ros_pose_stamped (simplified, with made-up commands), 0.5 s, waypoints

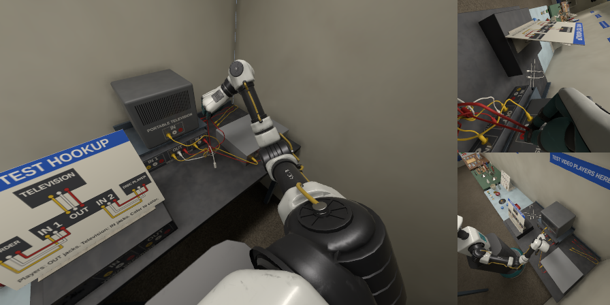R 566 -344 290, 52 4 -85, -7 100 0, 0, tips 15 43 125, 17 52 126, 7 45 63, -10 43 56, -22 42 51. Base. Head -38 45. Camera 68 -55 668, 53 -43 -73, -62 -79 1
pose: {position: {x: 0.5665, y: -0.3438, z: 0.2904}, orientation: {x: -0.035, y: 0.962, z: 0.010, w: 0.270}}
gripper: {position: 0.0000}
thumb: {thumb_x: 0.0150, thumb_y: 0.0429, thumb_z: 0.1253}
index: {index_x: 0.0167, index_y: 0.0518, index_z: 0.1257}
middle: {middle_x: 0.0066, middle_y: 0.0452, middle_z: 0.0626}
ring: {ring_x: -0.0104, ring_y: 0.0433, ring_z: 0.0557}
little: {little_x: -0.0218, little_y: 0.0418, little_z: 0.0512}
base: {forward: 0.0000, left: 0.0000, turn_left: 0.000}
head: {pan: -0.667, tilt: 0.790}

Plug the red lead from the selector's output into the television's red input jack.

pose: {position: {x: 0.5675, y: -0.3452, z: 0.3005}, orientation: {x: -0.029, y: 0.959, z: 0.008, w: 0.282}}
thumb: {thumb_x: 0.0168, thumb_y: 0.0630, thumb_z: 0.1177}
index: {index_x: 0.0204, index_y: 0.0313, index_z: 0.1167}
middle: {middle_x: 0.0066, middle_y: 0.0449, middle_z: 0.0632}
ring: {ring_x: -0.0107, ring_y: 0.0437, ring_z: 0.0554}
little: {little_x: -0.0211, little_y: 0.0409, little_z: 0.0516}
